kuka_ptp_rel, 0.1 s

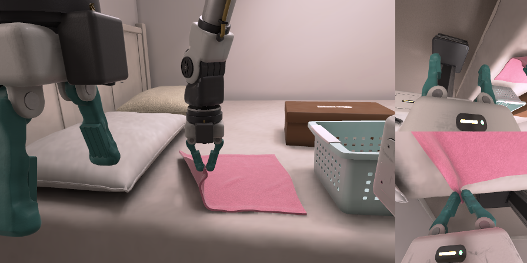R joints 24 36 -11 118 15 27 36, 362 -377 99, 1 0 -100, -99 -16 -1, 3. L joints -34 23 0 104 0 53 34, 399 -52 238, 0 0 -100, 0 -100 0, 72. Torso joints 527. Camera 282 81 312, 19 -94 -29, -98 -19 -4

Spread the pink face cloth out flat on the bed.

R: PTP_REL {A1 3.04, A2 -1.24, A3 0.08, A4 2.29, A5 0.02, A6 -1.08, A7 -3.23}
R: GRIP(0.0)
